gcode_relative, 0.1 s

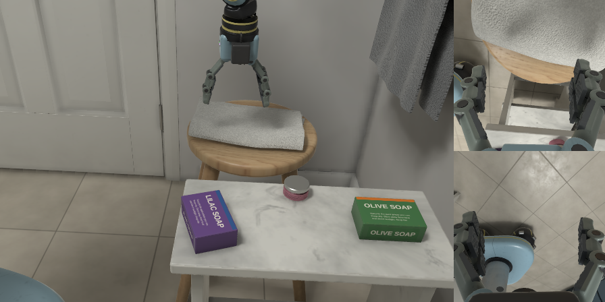R 628 -242 677, -1 0 -100, 0 -100 0, 104. L 94 652 553, -4 4 -100, 63 78 1, 94. Camera 645 97 955, -60 58 -56, 68 73 4

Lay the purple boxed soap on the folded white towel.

T2 G91 G1 X16.2 Y-15.1 Z3.8 A-0.2 B-0.7 C1.2 S94.8
